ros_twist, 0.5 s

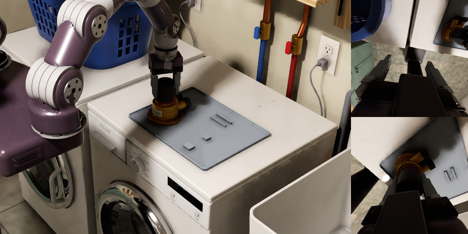R 503 -56 101, 0 0 -100, 91 -42 0, 57. L 409 184 292, 0 0 -100, 0 -100 0, 94. Base. Camera -492 -1236 1031, 55 62 -55, 76 -65 2

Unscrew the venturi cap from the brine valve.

right_twist: {linear: {x: 0.000, y: 0.000, z: 0.001}, angular: {x: 0.00, y: 0.00, z: 2.09}}
right_gripper: {position: 0.048}
left_twist: {linear: {x: 0.000, y: 0.000, z: 0.000}, angular: {x: 0.00, y: 0.00, z: 0.00}}
left_gripper: {position: 0.094}
cmd_vel: {linear: {x: 0.000, y: 0.000}, angular: {z: 0.000}}
